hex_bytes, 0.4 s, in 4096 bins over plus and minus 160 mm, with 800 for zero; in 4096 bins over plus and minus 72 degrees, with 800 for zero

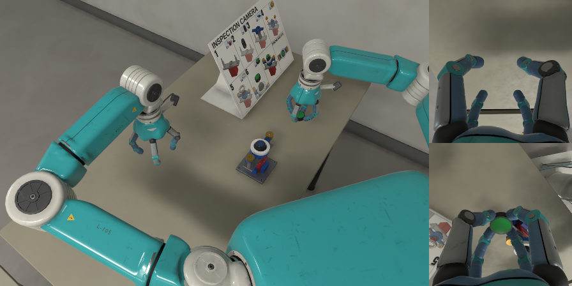R 259 735 695, 0 100 1, -61 1 -79, 27, tips 0 -19 123, 20 0 122, 0 22 123, -20 0 123. L -151 677 521, 0 100 0, 99 0 15, 67, tips 0 40 123, 40 0 123, 0 -41 124, -40 0 123. Camera 897, 0 78 62, 100 0 0

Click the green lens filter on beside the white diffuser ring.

72DA99769800800800E6880080080080080080080080080080080080080080080080080080076B800800800800800800800800800800800800
